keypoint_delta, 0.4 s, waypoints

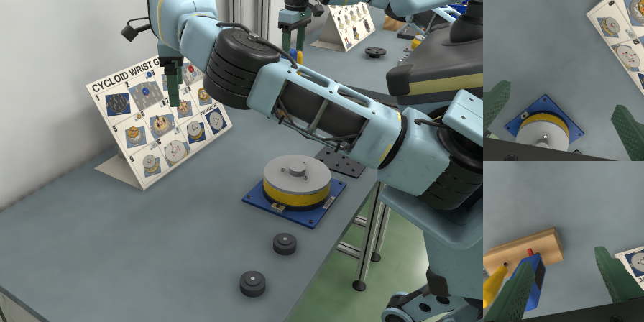R 154 429 1279, -1 100 0, -61 0 -79, 66. L -146 386 889, 0 100 0, -7 0 100, 110. Base. Camera 688, 0 54 84, 100 0 0

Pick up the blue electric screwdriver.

R504504592489500508504500497 L500500500 B500500500
